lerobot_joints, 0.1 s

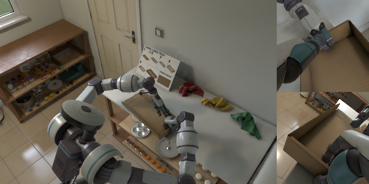R joints 89 48 -48 100 98 -83 -51, 702 -180 822, 0 1 -100, -7 100 1, 18, tips 23 40 153, 29 80 154, 6 77 154. L joints 113 33 -74 93 97 -72 -31, 748 -9 876, -1 7 -100, -3 100 7, 36, tips 73 -128 92, 38 -177 120, 6 -190 126. Torso joints 307. Base. Camera -144 -809 2293, 47 53 -71, 71 -70 -6
{"right_j1.pos": 89.2, "right_j2.pos": 47.7, "right_j3.pos": -48.4, "right_j4.pos": 100.0, "right_j5.pos": 98.1, "right_j6.pos": -83.0, "right_j7.pos": -50.9, "right_grip.pos": 15, "right_thumb_x.pos": 23.5, "right_thumb_y.pos": 40.2, "right_thumb_z.pos": 152.6, "right_index_x.pos": 29.3, "right_index_y.pos": 80.1, "right_index_z.pos": 153.7, "right_middle_x.pos": 5.5, "right_middle_y.pos": 76.9, "right_middle_z.pos": 153.6, "left_j1.pos": 112.7, "left_j2.pos": 32.9, "left_j3.pos": -73.5, "left_j4.pos": 93.2, "left_j5.pos": 97.2, "left_j6.pos": -71.7, "left_j7.pos": -31.4, "left_grip.pos": 30, "left_thumb_x.pos": 72.8, "left_thumb_y.pos": -127.6, "left_thumb_z.pos": 91.8, "left_index_x.pos": 37.6, "left_index_y.pos": -177.2, "left_index_z.pos": 119.5, "left_middle_x.pos": 5.8, "left_middle_y.pos": -190.1, "left_middle_z.pos": 125.8, "t1.pos": 306.5, "forward.pos": 0.0, "left.pos": 0.0, "turn_left.pos": 0.0}

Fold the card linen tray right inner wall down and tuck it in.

{"right_j1.pos": 89.1, "right_j2.pos": 47.7, "right_j3.pos": -48.4, "right_j4.pos": 99.9, "right_j5.pos": 98.0, "right_j6.pos": -82.9, "right_j7.pos": -50.9, "right_grip.pos": 2, "right_thumb_x.pos": 27.5, "right_thumb_y.pos": 68.1, "right_thumb_z.pos": 142.6, "right_index_x.pos": 29.2, "right_index_y.pos": 62.2, "right_index_z.pos": 148.7, "right_middle_x.pos": 5.8, "right_middle_y.pos": 70.1, "right_middle_z.pos": 151.5, "left_j1.pos": 112.6, "left_j2.pos": 32.9, "left_j3.pos": -73.5, "left_j4.pos": 93.2, "left_j5.pos": 97.2, "left_j6.pos": -71.7, "left_j7.pos": -31.4, "left_grip.pos": 30, "left_thumb_x.pos": 72.8, "left_thumb_y.pos": -127.6, "left_thumb_z.pos": 91.8, "left_index_x.pos": 37.6, "left_index_y.pos": -177.2, "left_index_z.pos": 119.6, "left_middle_x.pos": 6.1, "left_middle_y.pos": -189.8, "left_middle_z.pos": 125.0, "t1.pos": 306.5, "forward.pos": 0.0, "left.pos": 0.0, "turn_left.pos": 0.0}
